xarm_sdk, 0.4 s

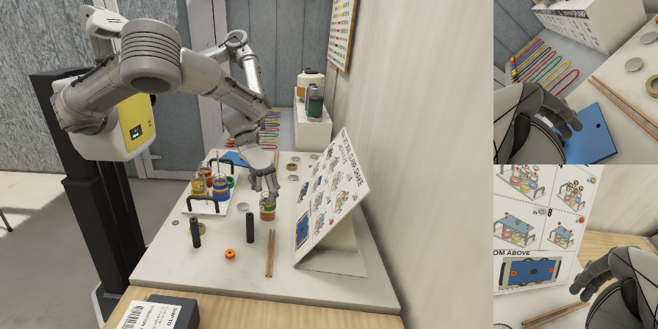R 597 -209 151, 0 0 -100, 64 -77 0, 65, tips 12 10 134, 26 91 136, 7 92 136, -11 43 71. L 521 176 115, -1 0 -100, -16 -99 0, 60, tips 12 -13 134, 26 -88 135, 7 -89 135, -11 -43 71. Base. Camera 650 -869 583, -13 88 -46, 99 13 -2
right.set_servo_cartesian([597.2, -209.2, 151.1, 179.9, 0.3, 39.9])
right.set_gripper_position(535)
right.move_thumb(12.0, 10.1, 133.7)
right.move_index(25.8, 91.3, 135.6)
right.move_middle(6.6, 91.8, 135.5)
right.move_ring(-10.8, 43.3, 71.3)
left.set_servo_cartesian([520.6, 176.1, 115.1, 179.7, 0.5, -9.3])
left.set_gripper_position(489)
left.move_thumb(12.4, -12.8, 133.7)
left.move_index(26.1, -88.3, 135.4)
left.move_middle(7.2, -88.9, 135.3)
left.move_ring(-10.8, -43.3, 71.4)
base.move(0.0, 0.0, 0.0)

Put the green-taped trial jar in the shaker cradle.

right.set_servo_cartesian([606.9, -142.0, 126.9, 180.0, 0.0, 40.1])
right.set_gripper_position(539)
right.move_thumb(12.4, 9.8, 133.7)
right.move_index(25.8, 91.5, 135.6)
right.move_middle(6.6, 92.0, 135.5)
right.move_ring(-10.9, 43.3, 71.5)
left.set_servo_cartesian([595.7, 232.6, 82.9, 179.8, 0.1, -9.7])
left.set_gripper_position(490)
left.move_thumb(12.8, -12.6, 133.5)
left.move_index(26.0, -88.2, 135.4)
left.move_middle(7.2, -89.1, 135.3)
left.move_ring(-10.8, -43.2, 71.4)
base.move(0.0, 0.1, 0.0)
